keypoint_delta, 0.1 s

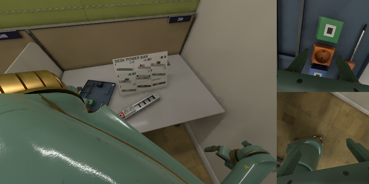R 436 623 -12, 0 100 0, 80 0 -61, 110. L -383 627 283, 0 100 0, 99 0 -15, 66. Base. Head 37 56. Camera 1424, 0 83 56, 100 0 0

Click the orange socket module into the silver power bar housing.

L501504500497500499497499500 B500500500
